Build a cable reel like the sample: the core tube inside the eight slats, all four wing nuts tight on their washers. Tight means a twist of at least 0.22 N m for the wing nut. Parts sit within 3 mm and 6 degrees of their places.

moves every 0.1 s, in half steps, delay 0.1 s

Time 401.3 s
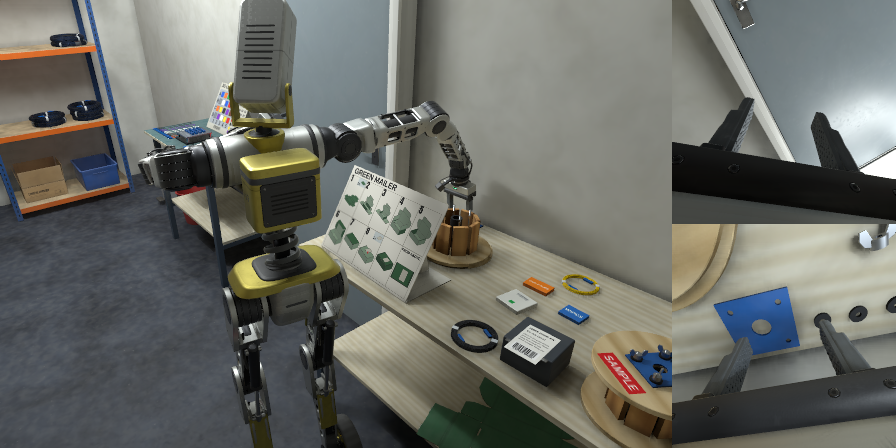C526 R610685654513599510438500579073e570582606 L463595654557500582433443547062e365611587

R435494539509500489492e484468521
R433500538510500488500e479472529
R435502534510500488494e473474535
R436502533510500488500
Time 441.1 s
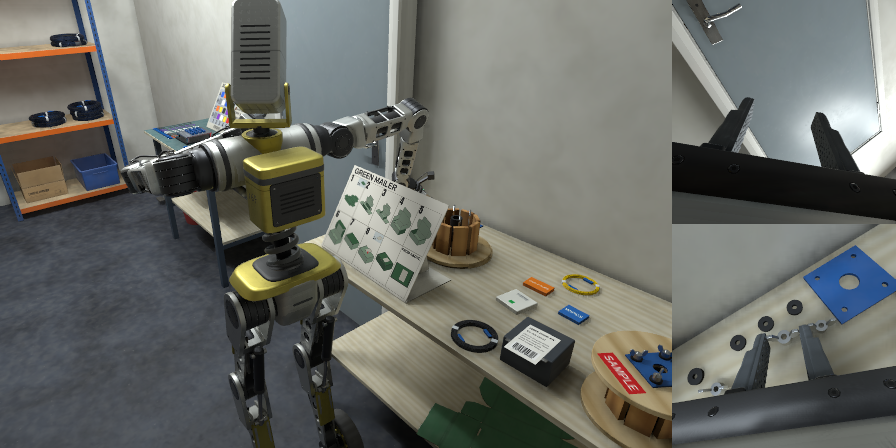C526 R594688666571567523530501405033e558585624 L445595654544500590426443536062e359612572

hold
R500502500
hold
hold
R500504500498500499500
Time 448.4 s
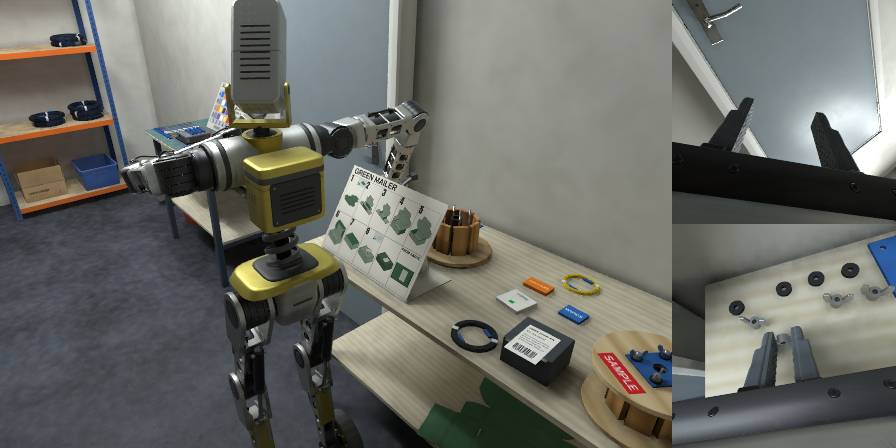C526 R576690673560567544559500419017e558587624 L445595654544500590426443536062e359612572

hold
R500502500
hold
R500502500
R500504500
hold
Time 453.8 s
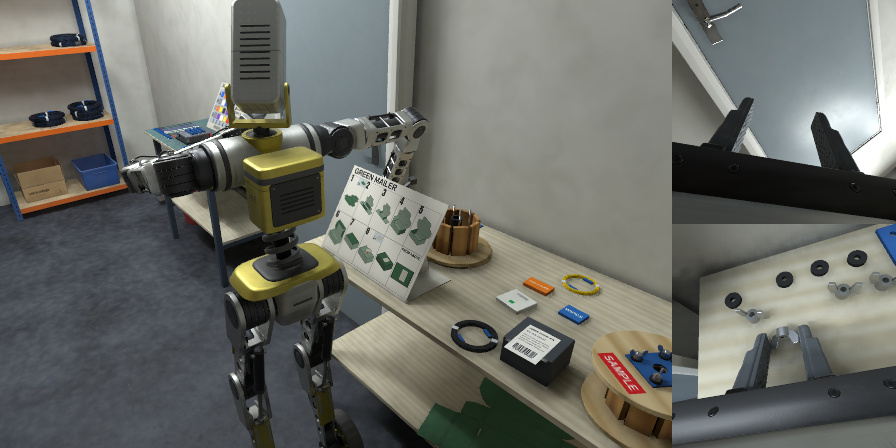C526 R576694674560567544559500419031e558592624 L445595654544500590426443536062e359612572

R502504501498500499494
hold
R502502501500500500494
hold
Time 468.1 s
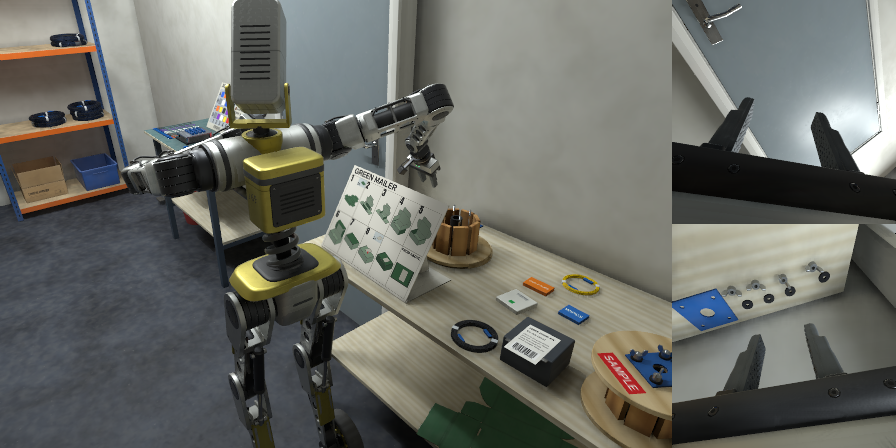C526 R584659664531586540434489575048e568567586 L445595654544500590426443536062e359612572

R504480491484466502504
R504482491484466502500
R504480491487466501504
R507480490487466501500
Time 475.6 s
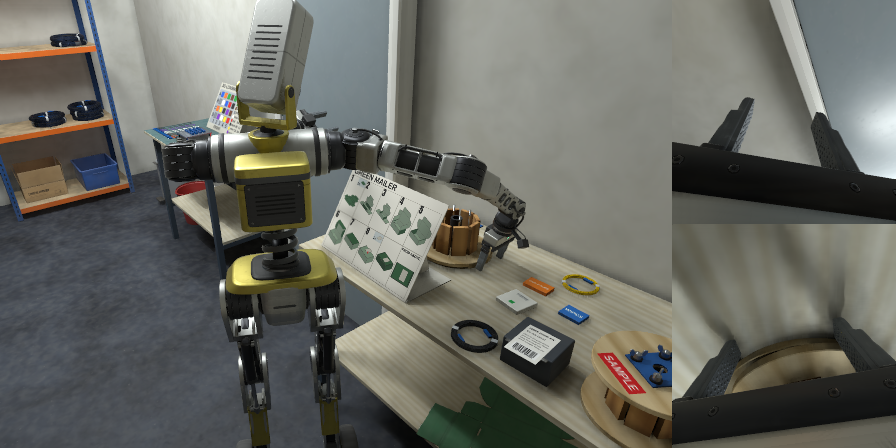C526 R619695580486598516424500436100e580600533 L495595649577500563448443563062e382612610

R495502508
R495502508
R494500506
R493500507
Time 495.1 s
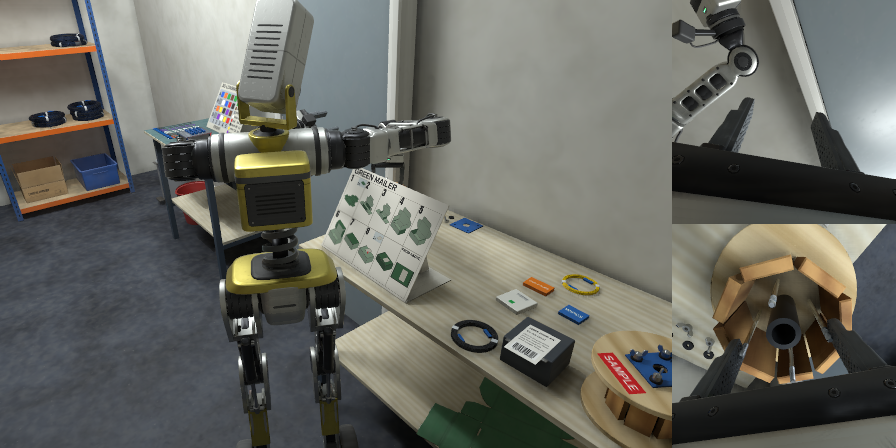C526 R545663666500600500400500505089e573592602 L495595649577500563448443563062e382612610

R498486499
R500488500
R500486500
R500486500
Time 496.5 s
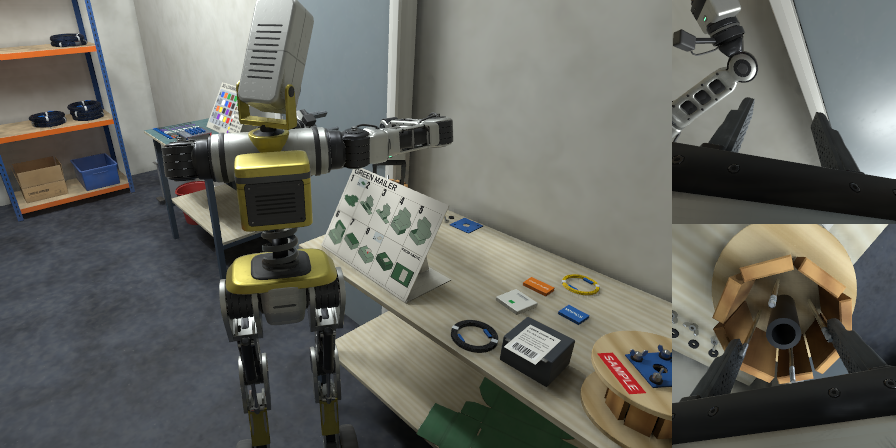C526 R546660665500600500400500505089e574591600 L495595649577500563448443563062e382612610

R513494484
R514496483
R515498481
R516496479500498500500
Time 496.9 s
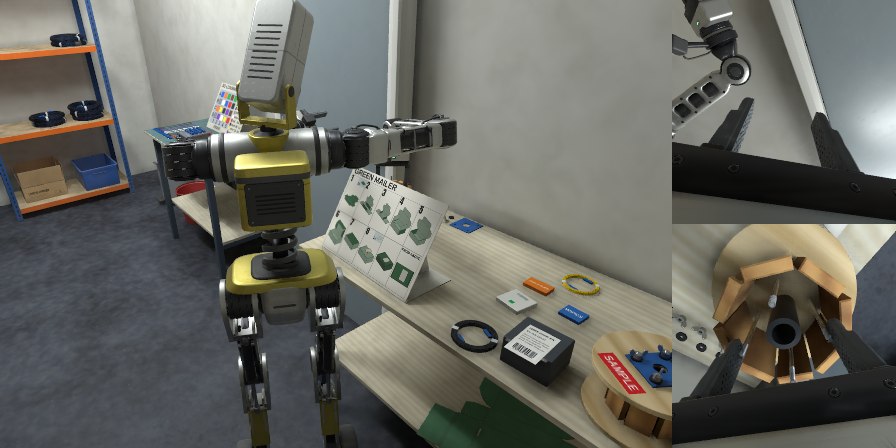C526 R549660661500600500400500505089e576591596 L495595649577500563448443563062e382612610

R518494476
R520494473
R521496471
R523498472
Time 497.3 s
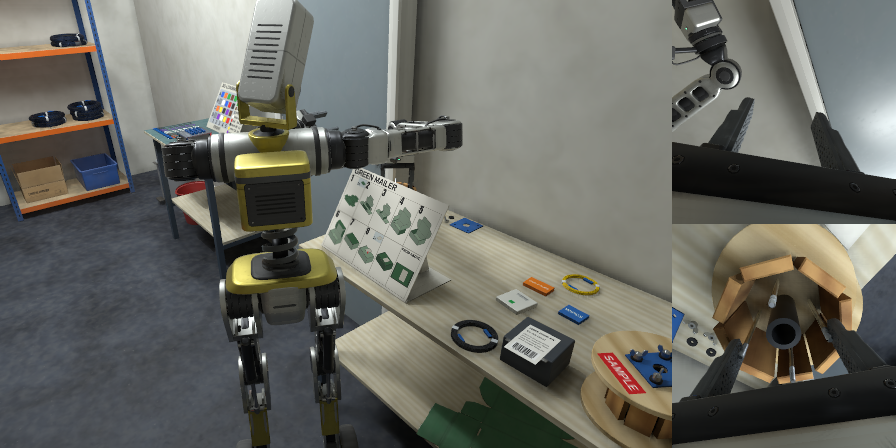C526 R553660656500600500400500504089e579591591 L495595649577500563448443563062e382612610

R524498470
R525496469
R529494466
R530494465
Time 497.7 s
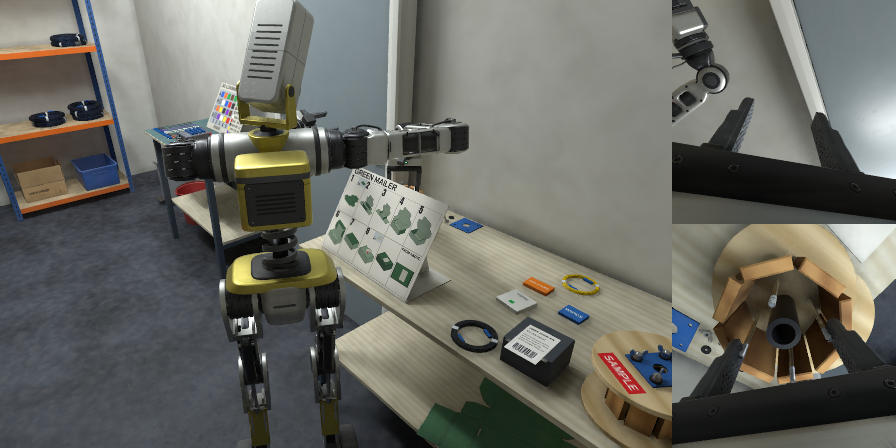C526 R558661649500600500400500504089e582591584 L495595649577500563448443563062e382612610

R530494465500498500500
R530492465
R532492461
R530494460e509504453
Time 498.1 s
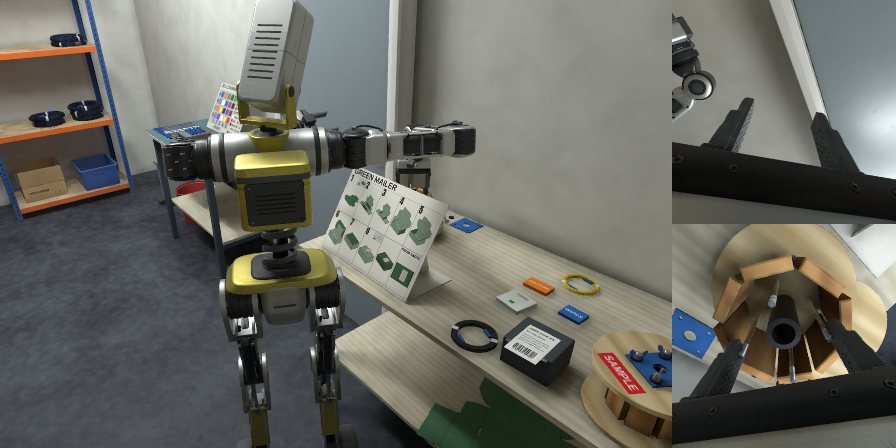C526 R565660642500600500400500503089e584591575 L495595649577500563448443563062e382612610

R530494460e506506454
R532494461e505502456
R532494461e502502456 Le501500498
R530496460
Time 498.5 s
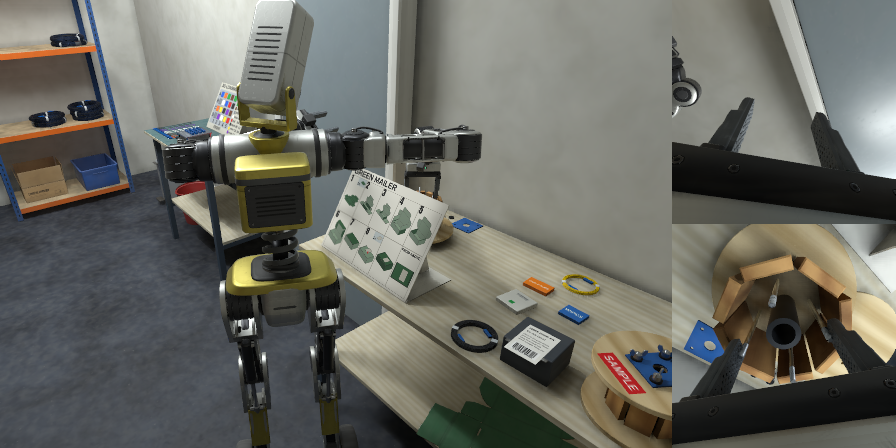C526 R572660633500600500400500503089e586591565 L495595649577500563448443563062e382612610

R531496463500498500500
R531496463
R531494463
R530494460
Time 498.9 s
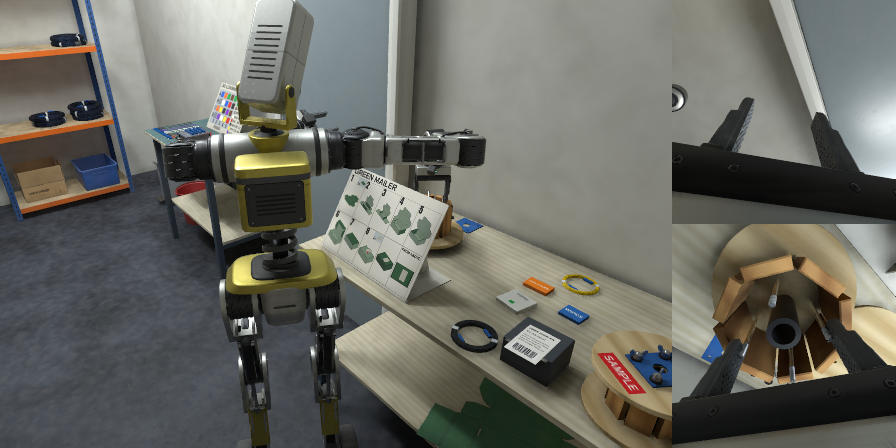C526 R579660625500600500400500502089e586592555 L495595649577500563448443563062e382612610

R530494460
R531496463
R530496465500498500500
R527496465
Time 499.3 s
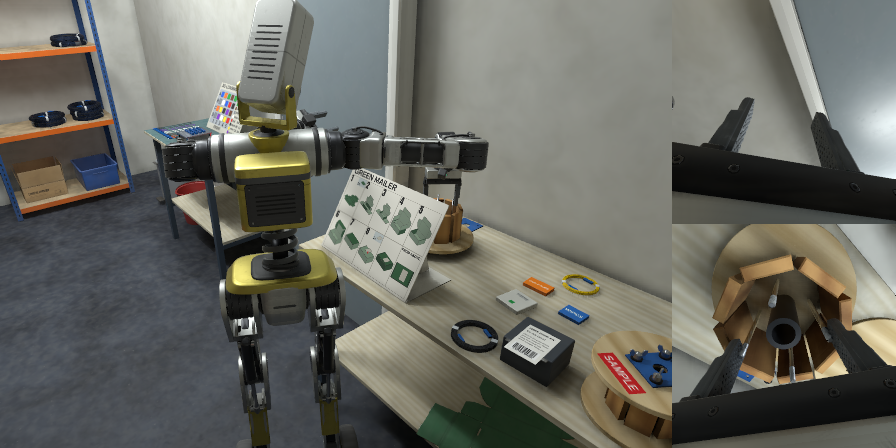C526 R586660617500600500400500502089e585591547 L495595649577500563448443563062e382612610

R526496467e493504470
R525498469e492506471
R525498469
R524498470
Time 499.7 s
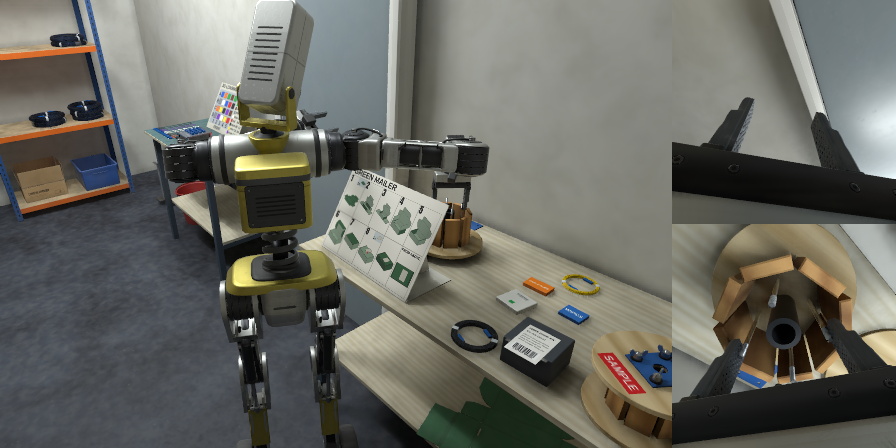C526 R591661610500600500400500501089e583592540 L495595649577500563448443563062e382613610

R521500471
R519500474
R521500475
R519500479
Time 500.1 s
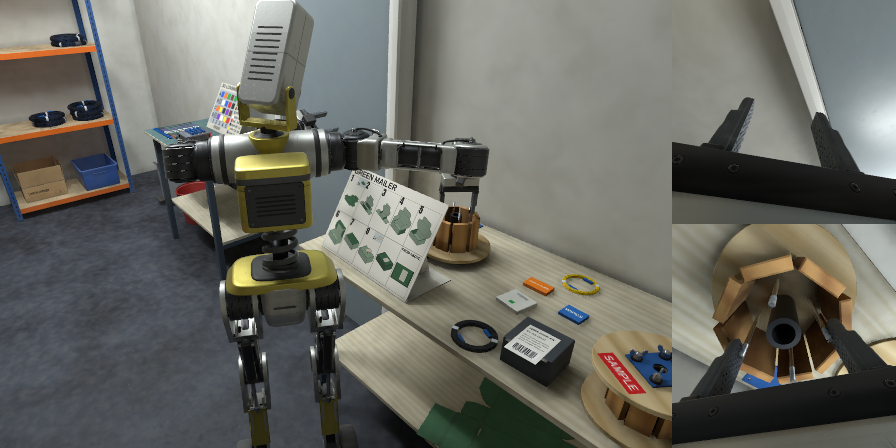C526 R596662604500600500400500501089e582591535 L495595649577500563448443563062e382612610

R517498480
R514496483500498500500
R513496484
R511496486
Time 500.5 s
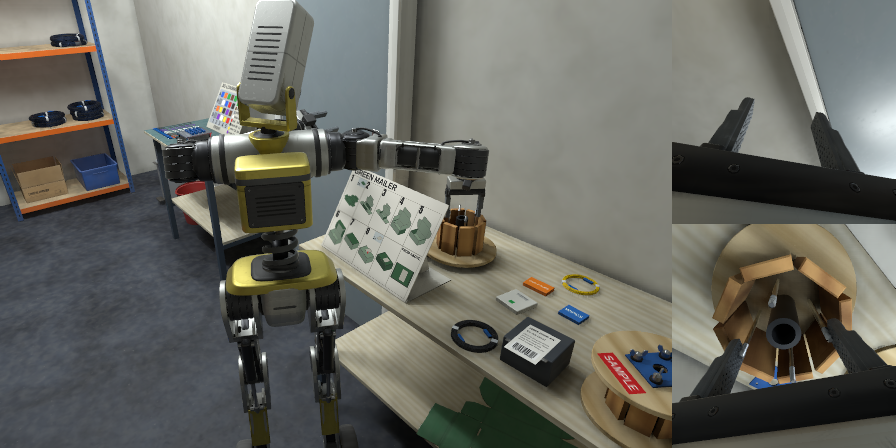C526 R600662600500600500400500500089e581591532 L495595649577500563448443563062e382612610

R509496487
R507496490
R504498493
R503496495
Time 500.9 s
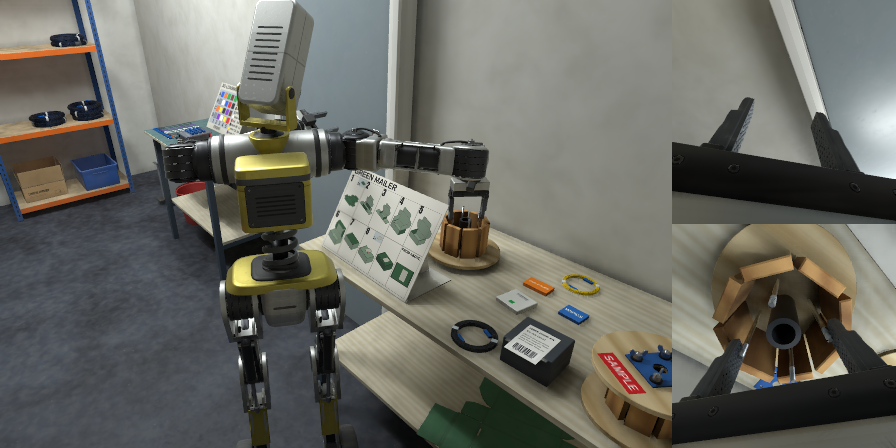C526 R602663598500600500400500500089e580591531 L495595649577500563448443563062e382612610

R502496497e498508496 Le501500498
hold
hold
hold
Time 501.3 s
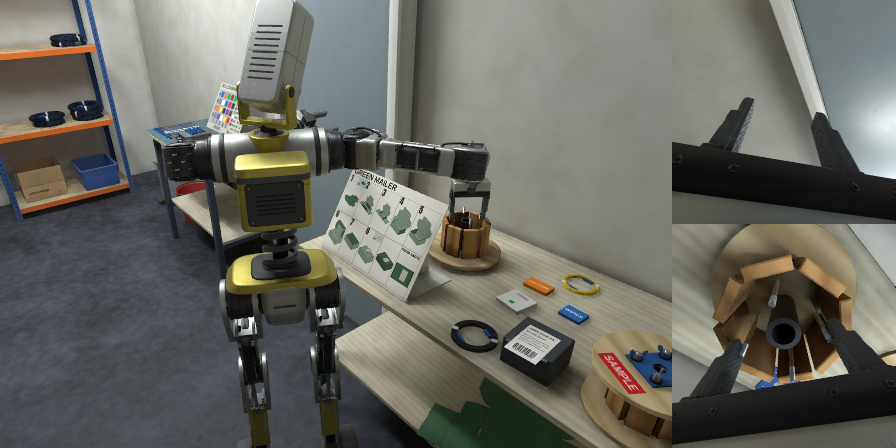C526 R602663597500600500400500500089e580592530 L495595649577500563448443563062e382612610

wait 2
R498496499
R498498499
R498500499
R500502500
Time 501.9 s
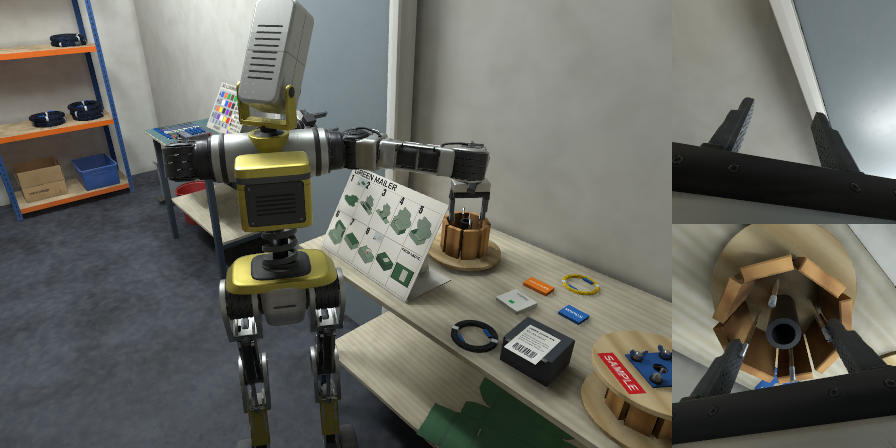C526 R602663597500600500400500500089e579592530 L495595649577500563448443563062e382612610

R500502500
R500500500
R497498501
R499498502
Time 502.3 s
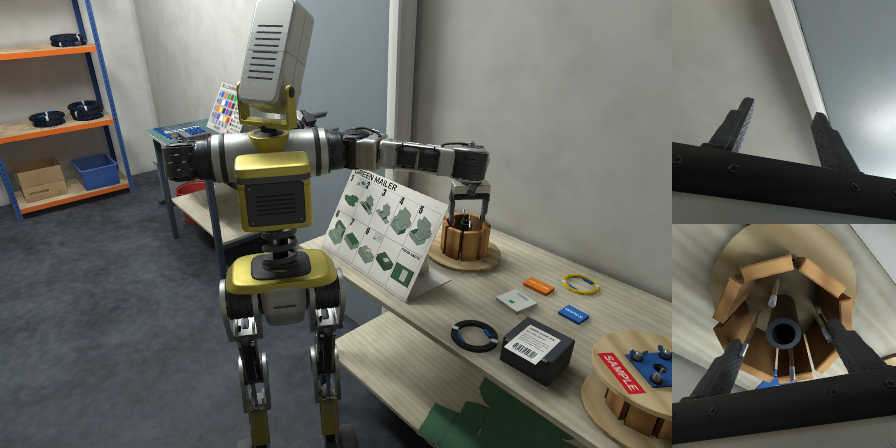C526 R602665597500600500400500500089e580592530 L495595649577500563448443563062e382612610

R500498500
R500498500
R500498500
hold
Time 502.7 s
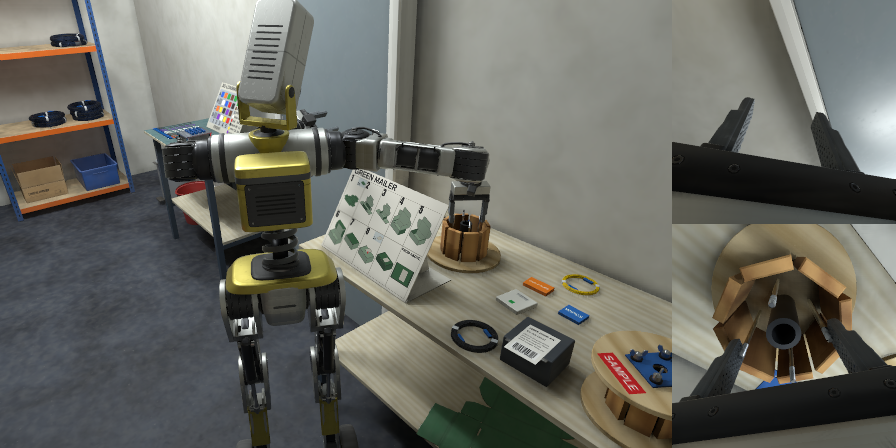C526 R602665597500600500400500500089e580592531 L495595649577500563448443563062e382612610

R500496500
R498496499
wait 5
R498496499
hold
R500496500
R500496500
R500498500
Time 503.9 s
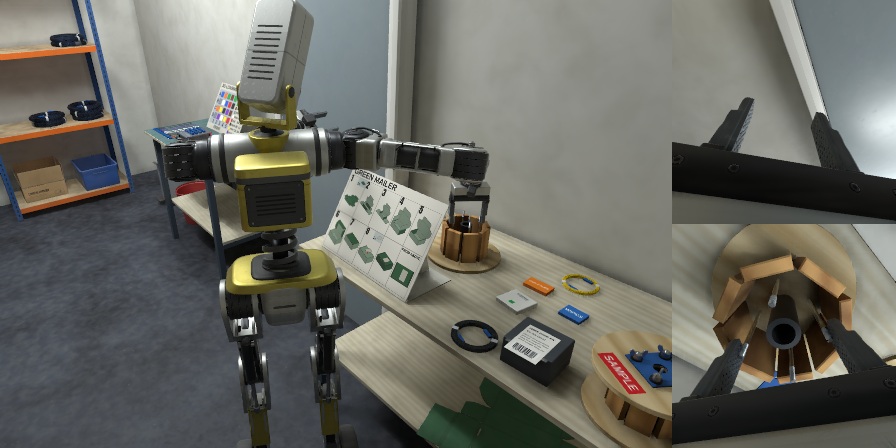C526 R602666597500600500400500500089e580592531 L495595649577500563448443563062e382612610

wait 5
R500498500
hold
hold
R500502500500500500514
R499502502500500500511
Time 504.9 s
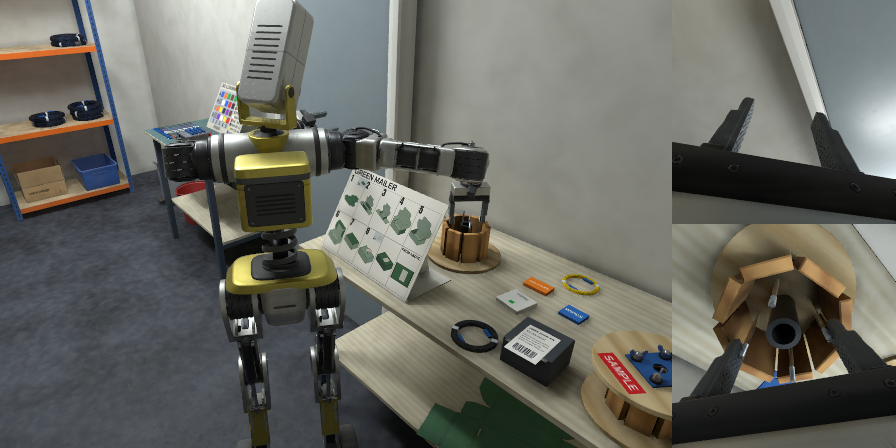C526 R602666597500600500400500500091e580592531 L495595649577500563448443563062e382612610

R500502500
hold
hold
hold
R500496500
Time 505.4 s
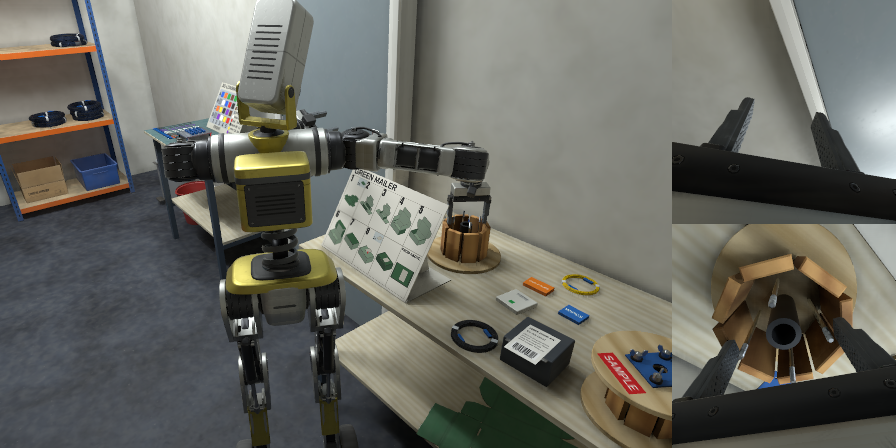C526 R602666597500600500400500500100e580592531 L495595649577500563448443563062e382613610

R500488500
R498476499
R498466499
R501458498
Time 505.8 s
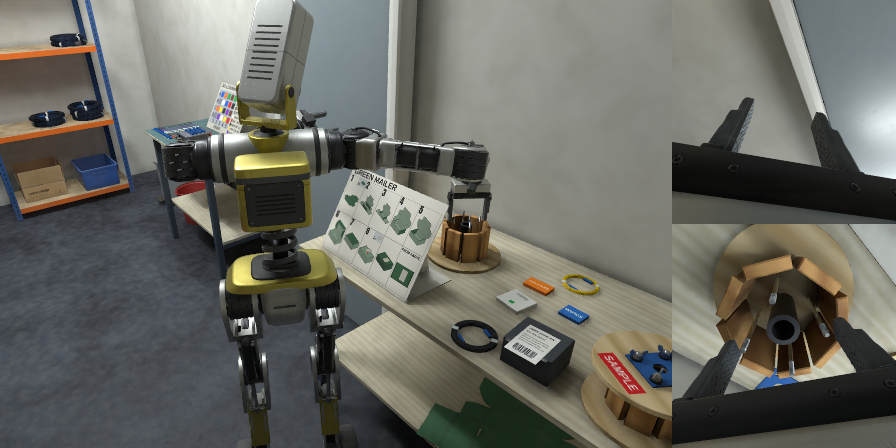C526 R602663597500600500400500500100e580591530 L495595649577500563448443563062e382613610

R501454498
R498456499
R497462501e498500496
R500472500
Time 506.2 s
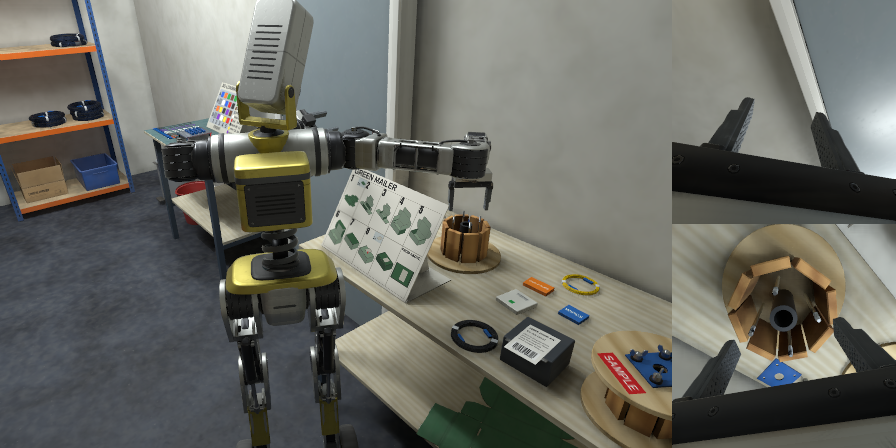C526 R602653597500600500400500500100e579589529 L495595649577500563448443563062e382613610

R500482500
R500492500
R500498500
hold
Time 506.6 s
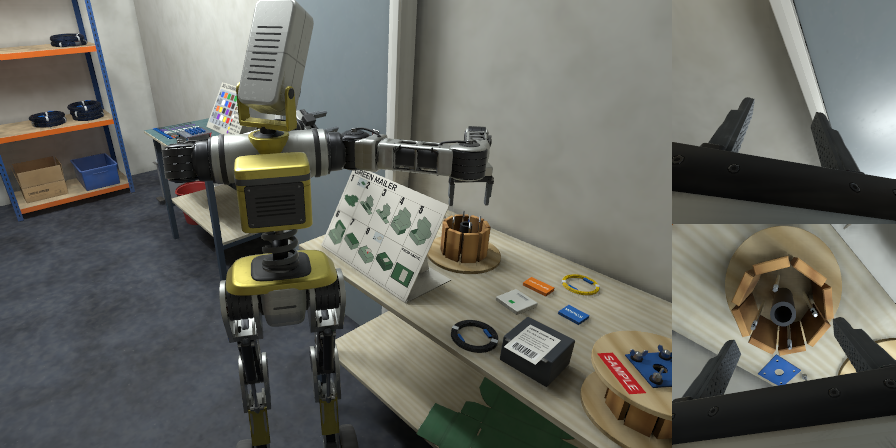C526 R602650597500600500400500500100e579589528 L495595649577500563448443563062e382613610

hold
L497504508503502502500
L495508516508502505503
L490516530515504510500
L487524539520506513493
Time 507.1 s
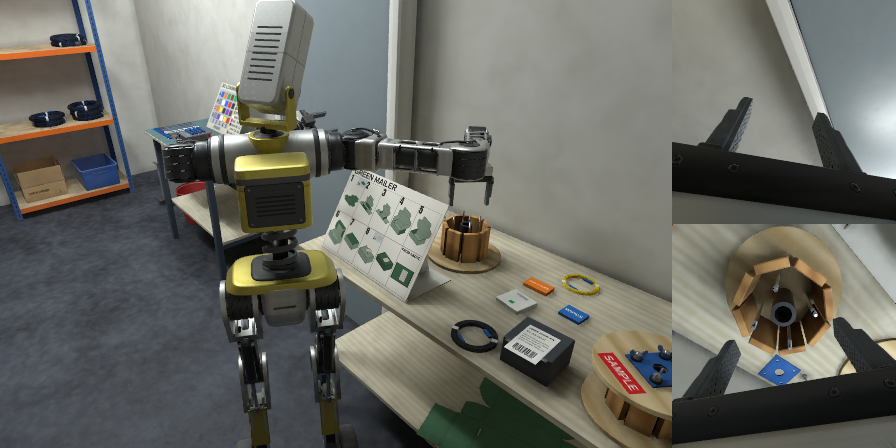C526 R602650597500600500400500500100e579589528 L494596651578499562450439561065e381612610

L483534549526508515500
L482540557530510517500
L481544559530510520500
L482544557532510521497
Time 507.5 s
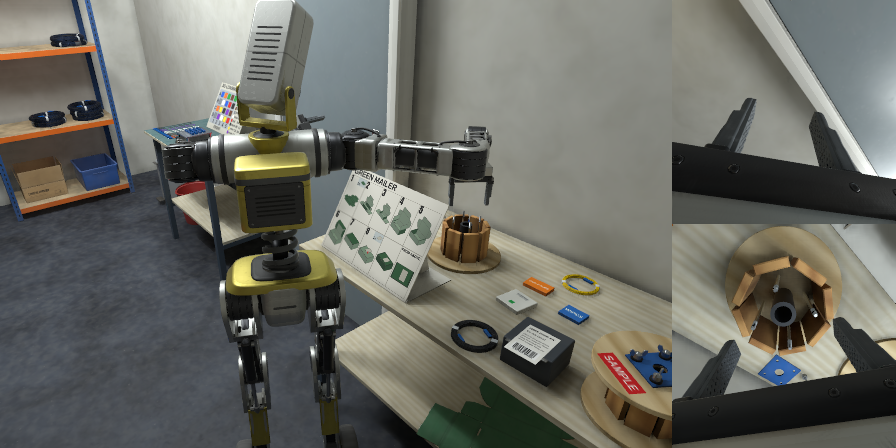C526 R602650597500600500400500500100e579589528 L491604662582497557462422550058e377613609

L482542557532510521507
L481540559530510520500
L481540559531510518500
L482542557531510518496
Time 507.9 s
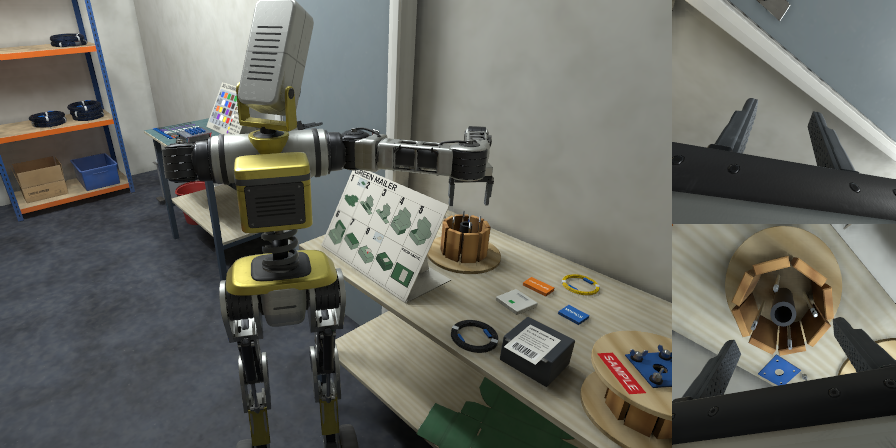C526 R602650597500600500400500500100e579589528 L487612675587497550478408532055e378615608

L480542556530510520500
L479540558530508520500
L480536554527508517500
L483532544524508515500
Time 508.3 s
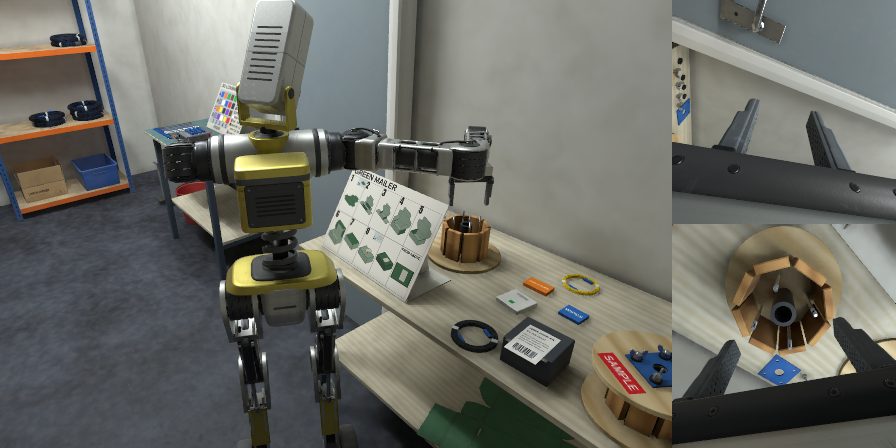C526 R602650597500600500400500500100e579589528 L482621687590498543493401511051e385619609

L487522532517506511500
L491514521510502507503
L495506511
L500502504502500501496
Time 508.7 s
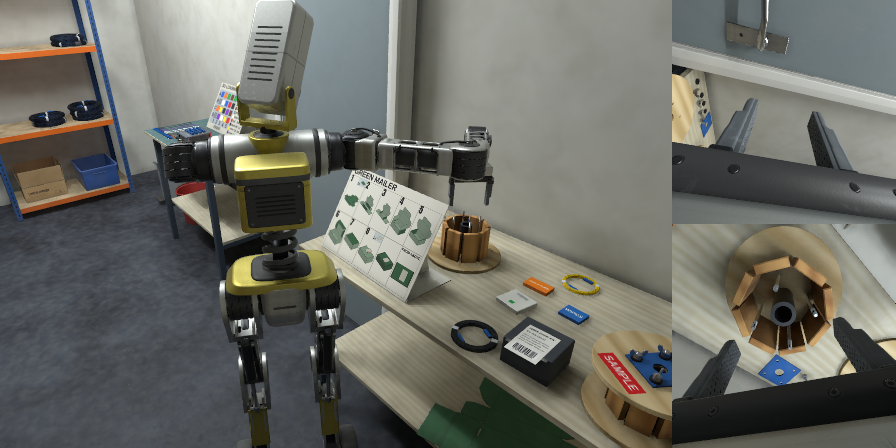C526 R602650597500600500400500500100e579589528 L480626693592500539500400500054e392619610

hold
hold
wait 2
R499500502 L497500501
hold
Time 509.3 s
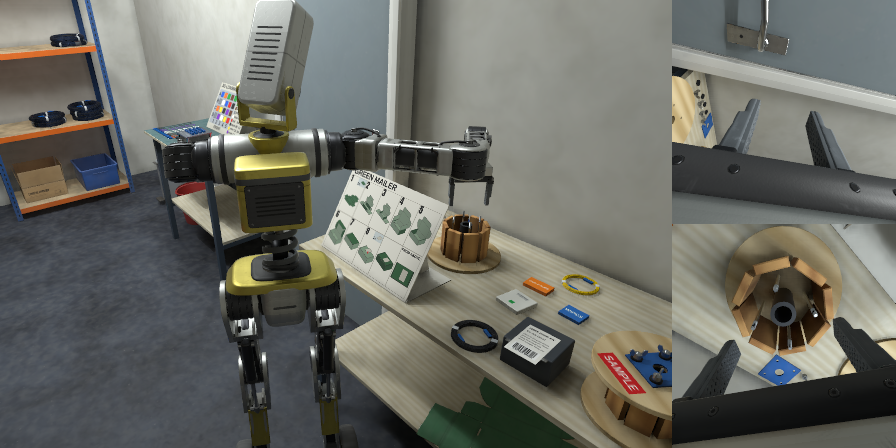C526 R602650597500600500400500500100e579589528 L480626693592500539500400500050e393619610

R501500503 L497500501 B500500498
R500500504500498500500 L497500501 B500500497
L497500501500498500500 B500500496
R497500505 L494500501 B500500495
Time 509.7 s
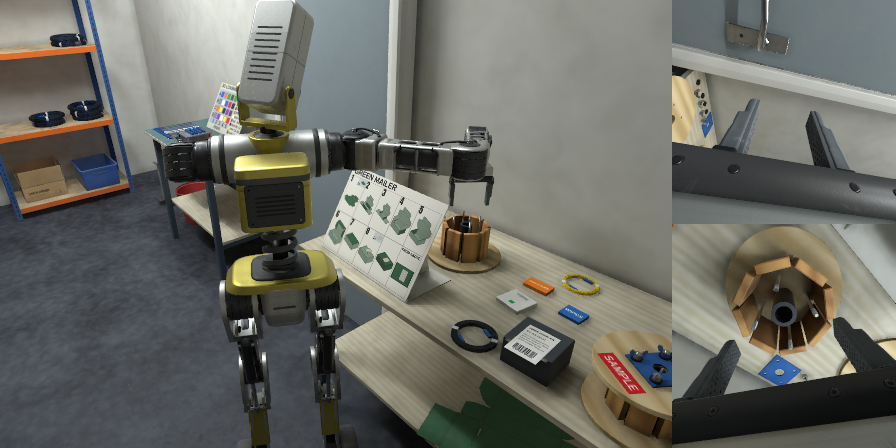C526 R602650596500600500400500500100e579589528 L480626693592500539500400500050e393619610

R496500507 L493502500 B500500493
R496500509500498500500 L490500501500498500500 B500500492
R497500512500496500500 L487500501 B500500492
R495500516 L483500501500498500500 B500500491
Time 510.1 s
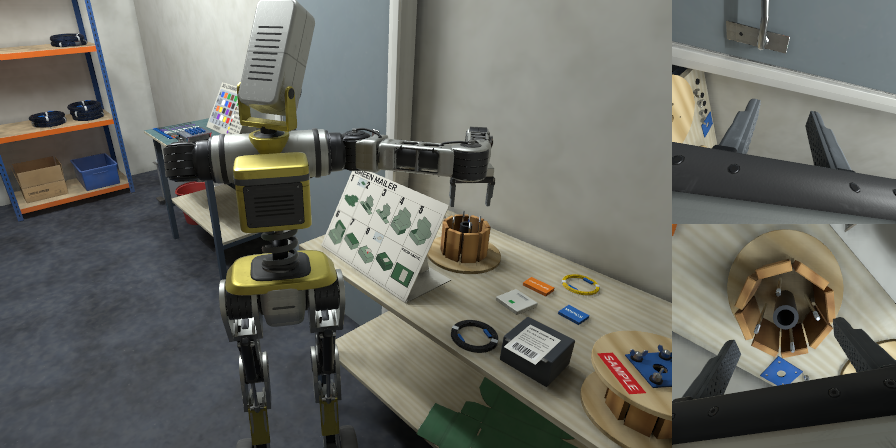C526 R603650595500600500400500501100e579589527 L482626693592500538500400500050e393619611

R492500516500496500500 L482500502500496500500 B500500490
R493500519 L482500502 B500500489
R491500521500496500500 L478500505500496500500 B500500488
R491500521500496500500 L476500504500496500500 B500500487
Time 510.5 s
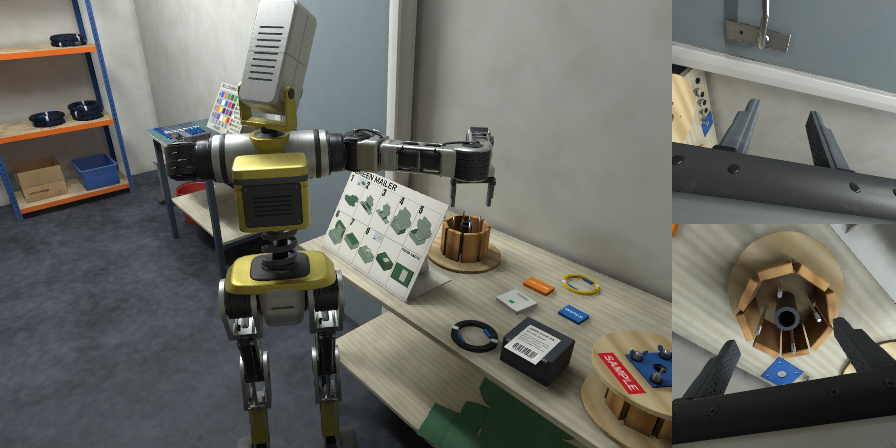C526 R603650595500600500400500501100e580589526 L482626693593500538500400500050e391620612

R490500522500496500500 L475500503500496500500 B500500486
R491500525500494500500 L472500503500494500500 B500500485
R489500528500494500500 L471500505500494500500 B500500484
R488500530500494500500 L469500504500494500500 B500500483
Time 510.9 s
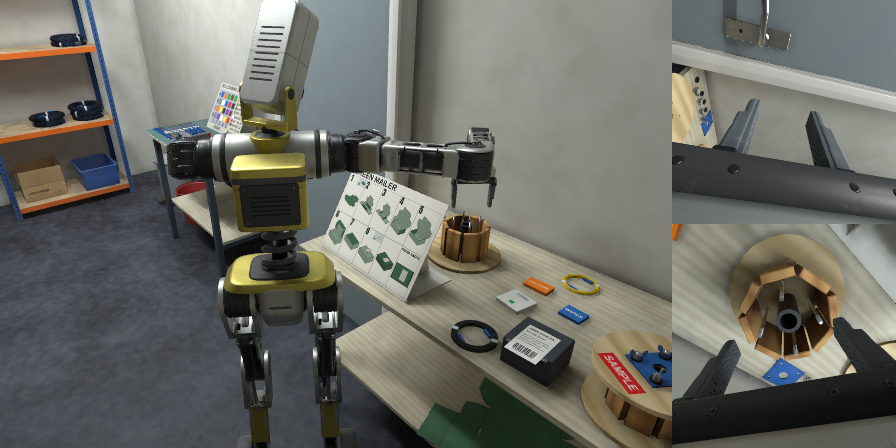C526 R603650593500600500400500502100e581589525 L483626693593500537500400500050e390620614

R488500530500494500500 L466500504500494500500 B500500483
R488500533500494500500 L465500506501494498500 B500500482
R486500536500494500500 L462500507501494498500 B500500481
R486500536500492500500 L461500506500492500500 B500500480
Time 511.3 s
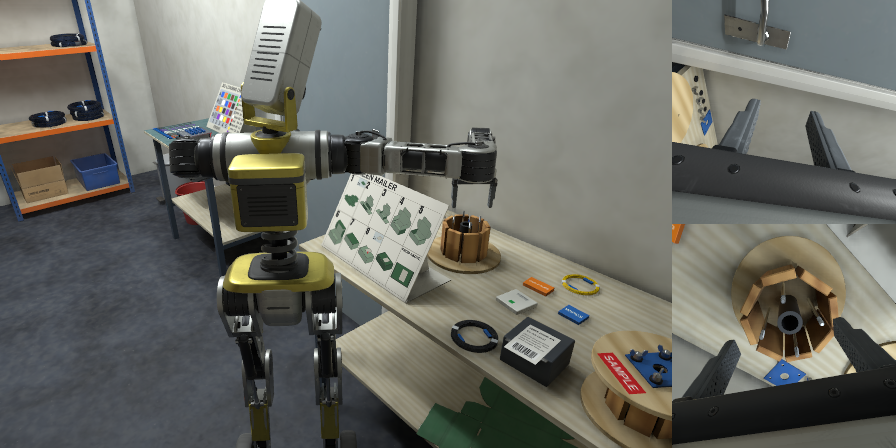C526 R604650593500600500400500503100e583589524 L484626693593500537500400500050e388621616

R484500535500492500500 L461500506500492500500 B500500480
R485500538500492500500 L458500506500492500500 B500500480
R483500541500492500500 L455500507500492500500 B500500479
R483500541500492500500 L455500507500492500500 B500500478
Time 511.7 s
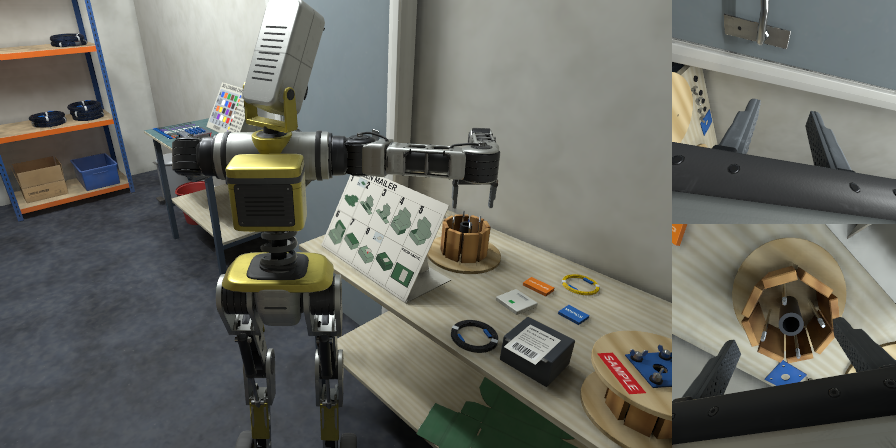C526 R604650592500600500400500503100e584589523 L485626693593500537500400500050e386622619

R483500541500492500500 L456500505500492500500 B500500477
R485500542500492500500 L455500507500492500500 B500500477
R483500544500492500500 L452500507500492500500 B500500477
R482500546501490498500 L450500508500492500500 B500500476
